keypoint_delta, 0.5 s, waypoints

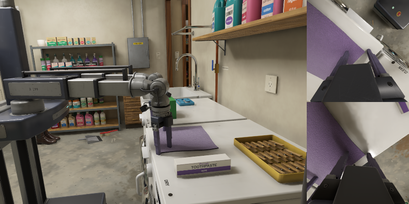R 25 352 759, 4 100 4, -66 5 -75, 58. L 13 352 995, 4 100 -4, -75 5 66, 58. Camera 1216, -1 22 98, 100 5 0

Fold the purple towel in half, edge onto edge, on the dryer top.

R500500500503499503497500497 L501499500496501503503501497
